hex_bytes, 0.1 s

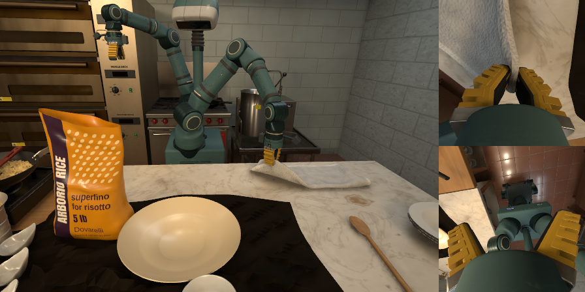R -482 42 1220, 0 100 0, -8 0 100, 87. L 212 396 868, 0 100 0, -60 0 -80, 4. Camera 490, 1 36 93, 100 -2 0

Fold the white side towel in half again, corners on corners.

80080080080080080000A7E686B83E802801729F2D
